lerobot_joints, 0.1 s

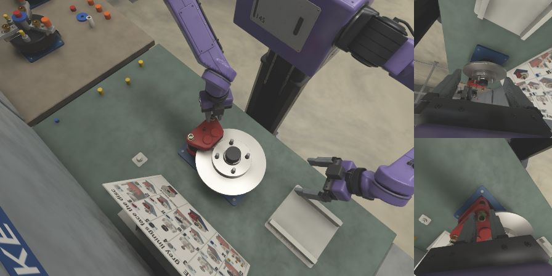R joints 117 7 53 109 -54 -61 45, 384 8 152, 0 0 -100, -84 54 0, 29. L joints 123 117 51 123 -44 -88 -44, 354 351 199, 16 -62 -77, 97 25 0, 94. Torso joints 847. Base. Camera 735 280 888, -34 -28 -90, -71 70 5
{"right_j1.pos": 117.2, "right_j2.pos": 7.2, "right_j3.pos": 52.5, "right_j4.pos": 109.1, "right_j5.pos": -53.9, "right_j6.pos": -60.7, "right_j7.pos": 45.1, "right_grip.pos": 31, "left_j1.pos": 122.7, "left_j2.pos": 117.2, "left_j3.pos": 51.0, "left_j4.pos": 122.9, "left_j5.pos": -44.0, "left_j6.pos": -88.1, "left_j7.pos": -44.4, "left_grip.pos": 100, "t1.pos": 847.1, "forward.pos": 0.0, "left.pos": 0.0, "turn_left.pos": 0.0}

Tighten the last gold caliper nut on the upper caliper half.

{"right_j1.pos": 112.0, "right_j2.pos": 10.7, "right_j3.pos": 56.9, "right_j4.pos": 108.9, "right_j5.pos": -57.6, "right_j6.pos": -67.1, "right_j7.pos": 16.9, "right_grip.pos": 31, "left_j1.pos": 122.7, "left_j2.pos": 117.2, "left_j3.pos": 50.9, "left_j4.pos": 122.9, "left_j5.pos": -44.0, "left_j6.pos": -88.1, "left_j7.pos": -44.4, "left_grip.pos": 100, "t1.pos": 846.9, "forward.pos": 0.0, "left.pos": 0.0, "turn_left.pos": 0.0}
